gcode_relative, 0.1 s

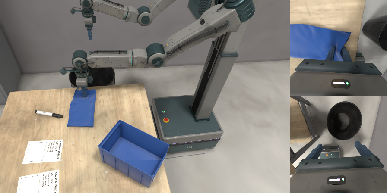R 723 -241 902, 0 0 -100, 0 -100 0, 110. L 760 213 816, 1 7 -100, -10 -99 -7, 24. Camera 647 1049 1660, -17 -67 -73, -98 17 8

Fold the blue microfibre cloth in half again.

T2 G91 G1 X-0.6 Y2.2 Z0.2 A0.0 B0.0 C0.0 S13.7
